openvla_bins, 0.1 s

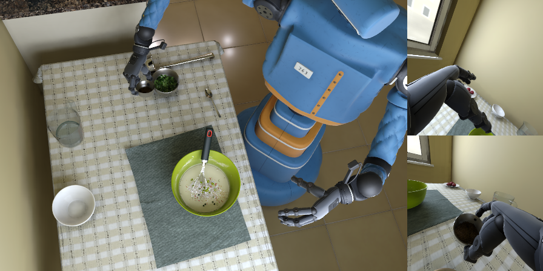R -241 -182 1730, 16 76 63, -64 57 -52, 39, tips 17 7 120, 27 81 115, 6 45 63, -14 43 56. L 240 173 1248, -89 -17 41, 38 -78 49, 96, tips 17 13 122, 29 -106 124, 6 -107 125, -18 -107 121. Camera 1658, 8 -38 -92

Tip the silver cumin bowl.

141 125 127 131 116 120 63 128 128 128 128 128 128 128 128 128 128 128 128 128 128 128 128 128 128 255 128 128 128 128 128 128 128 128 128 128 128 128
